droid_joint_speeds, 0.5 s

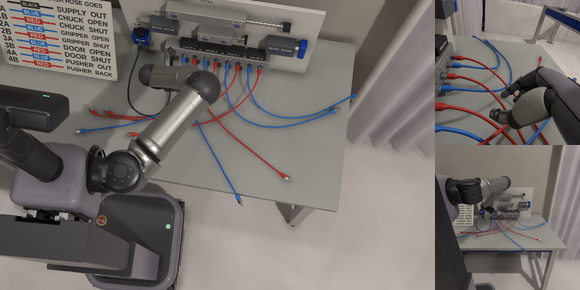R joints 100 40 42 106 62 95 30, 458 -293 897, 50 -36 -79, -56 -83 2, 12, tips 13 22 105, 13 57 106, 6 37 63, -9 34 55. Torso joints 832. Base. Camera -178 -425 2281, 30 4 -95, 9 -100 -2

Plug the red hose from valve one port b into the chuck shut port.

[0.06, 0.37, -0.07, 0.00, 0.20, 0.07, 0.20, 0.84, 0.000, -0.002, 0.000, 0.000, 0.000, 0.000, 0.000, 0.000, 0.000, 0.000, 0.000, 0.000, 0.000, 0.000, 0.000, 0.000]
